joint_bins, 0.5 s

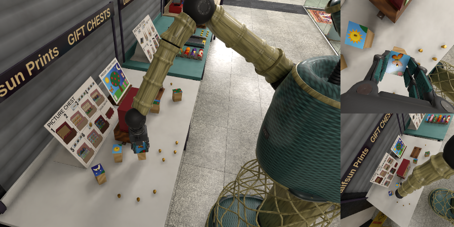R joints 126 1 23 101 135 43 132, 724 -77 125, -4 -18 -98, -99 -15 7, 45. Torso joints 707. Base. Camera 621 647 987, -3 -75 -66, -100 0 5

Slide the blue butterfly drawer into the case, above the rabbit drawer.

137 113 116 146 101 147 103 81 128 128 128 128
